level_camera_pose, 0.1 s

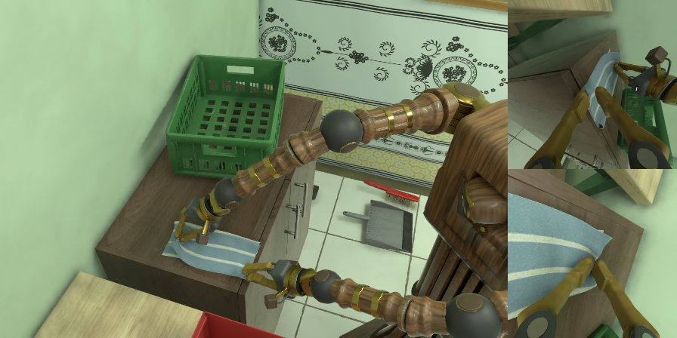R -202 1019 746, -63 78 1, -74 -60 31, 2. L -22 1019 628, -80 42 43, -37 -91 20, 12. Camera 1048, -1 72 69, 100 1 0
R449755437437578501426440531002 L495755407420542543463409520012

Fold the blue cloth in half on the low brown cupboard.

R449755436437578501426440531000 L496755406
